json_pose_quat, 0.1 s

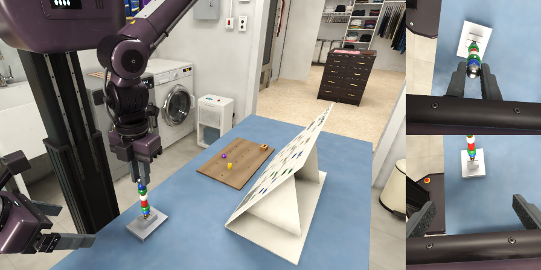R 326 -224 161, 0 67 -74, 100 0 0, 110. L 326 -52 160, 0 0 -100, 98 19 0, 20. Base. Camera 704 -319 510, -52 72 -47, 81 58 0
{"right": {"position": [0.326, -0.224, 0.161], "rotation": [0.255, -0.658, -0.661, -0.254], "gripper": 0.110}, "left": {"position": [0.326, -0.052, 0.160], "rotation": [0.001, -0.635, -0.773, 0.000], "gripper": 0.020}, "base": [0.000, 0.000, 0.000]}

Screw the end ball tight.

{"left": {"position": [0.326, -0.052, 0.161], "rotation": [0.002, -0.696, -0.718, 0.000], "gripper": 0.018}}
